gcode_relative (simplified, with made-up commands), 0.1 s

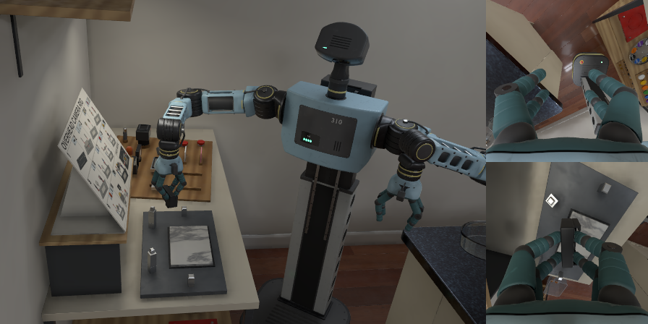R 454 -380 187, -1 0 -100, -84 54 1, 11, tips 19 -13 130, 19 14 130, -19 14 130, -19 -13 130. L 361 300 300, 0 0 -100, 0 -100 0, 60, tips 19 38 131, 19 -38 131, -19 -37 131, -19 38 131. Base. Camera 1510 353 978, -81 -37 -46, -46 89 9

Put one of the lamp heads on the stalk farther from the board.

T1 G91 G1 X12.8 Y6.9 Z-1.0 A0.0 B0.1 C0.4 S0.0
T2 G91 G1 X0.0 Y0.0 Z0.0 A0.0 B0.0 C0.0 S60.3
